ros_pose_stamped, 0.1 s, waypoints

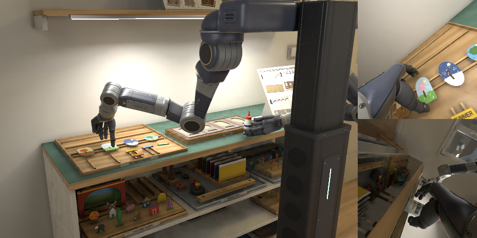R 339 -177 870, 91 32 -26, -34 94 -1, 55, tips 15 12 125, 23 82 126, 7 82 125, -10 40 66, -21 39 60. L 520 414 885, 0 0 -100, -100 1 0, 86, tips 15 4 124, 24 -97 126, 7 -97 125, -10 -40 66, -21 -39 59. Base. Camera -711 851 1337, 82 -51 -28, -53 -85 -1
right_pose: {position: {x: 0.3388, y: -0.1768, z: 0.8695}, orientation: {x: -0.137, y: 0.782, z: 0.102, w: 0.599}}
right_gripper: {position: 0.0549}
right_thumb: {thumb_x: 0.0150, thumb_y: 0.0118, thumb_z: 0.1247}
right_index: {index_x: 0.0233, index_y: 0.0819, index_z: 0.1258}
right_middle: {middle_x: 0.0067, middle_y: 0.0815, middle_z: 0.1253}
right_ring: {ring_x: -0.0100, ring_y: 0.0402, ring_z: 0.0658}
right_little: {little_x: -0.0209, little_y: 0.0394, little_z: 0.0595}
left_pose: {position: {x: 0.5204, y: 0.4141, z: 0.8851}, orientation: {x: 0.705, y: -0.709, z: 0.000, w: 0.001}}
left_gripper: {position: 0.0858}
left_thumb: {thumb_x: 0.0154, thumb_y: 0.0035, thumb_z: 0.1244}
left_index: {index_x: 0.0239, index_y: -0.0975, index_z: 0.1255}
left_middle: {middle_x: 0.0066, middle_y: -0.0972, middle_z: 0.1253}
left_ring: {ring_x: -0.0095, ring_y: -0.0398, ring_z: 0.0662}
left_little: {little_x: -0.0208, little_y: -0.0394, little_z: 0.0593}
base: {forward: 0.0000, left: 0.0000, turn_left: 0.000}

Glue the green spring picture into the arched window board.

right_pose: {position: {x: 0.3398, y: -0.1748, z: 0.8700}, orientation: {x: -0.131, y: 0.744, z: 0.110, w: 0.645}}
right_gripper: {position: 0.0558}
right_thumb: {thumb_x: 0.0150, thumb_y: 0.0121, thumb_z: 0.1247}
right_index: {index_x: 0.0233, index_y: 0.0821, index_z: 0.1258}
right_middle: {middle_x: 0.0067, middle_y: 0.0817, middle_z: 0.1253}
right_ring: {ring_x: -0.0102, ring_y: 0.0408, ring_z: 0.0653}
right_little: {little_x: -0.0215, little_y: 0.0393, little_z: 0.0586}
left_pose: {position: {x: 0.5205, y: 0.4142, z: 0.8849}, orientation: {x: 0.707, y: -0.707, z: -0.005, w: 0.004}}
left_gripper: {position: 0.0860}
left_thumb: {thumb_x: 0.0153, thumb_y: 0.0042, thumb_z: 0.1245}
left_index: {index_x: 0.0238, index_y: -0.0976, index_z: 0.1254}
left_middle: {middle_x: 0.0065, middle_y: -0.0974, middle_z: 0.1253}
left_ring: {ring_x: -0.0096, ring_y: -0.0398, ring_z: 0.0663}
left_little: {little_x: -0.0207, little_y: -0.0395, little_z: 0.0593}
base: {forward: 0.0005, left: 0.0002, turn_left: 0.000}
